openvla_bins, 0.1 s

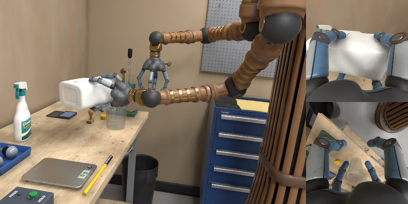R -4 -78 1635, -8 97 24, -18 23 -96, 90, tips 0 -55 179, 55 0 179, 0 55 179, -55 0 178. L -262 -55 1352, -90 -14 41, 32 -86 40, 141, tips 0 79 180, 67 12 179, -19 -82 181, -85 -15 180. Camera 1432, 8 -97 -24

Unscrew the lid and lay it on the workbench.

128 128 128 128 128 128 118 128 128 128 128 128 128 128 128 128 128 128 128 129 126 130 121 126 132 164 128 123 126 124 130 126 128 131 126 132 125 125
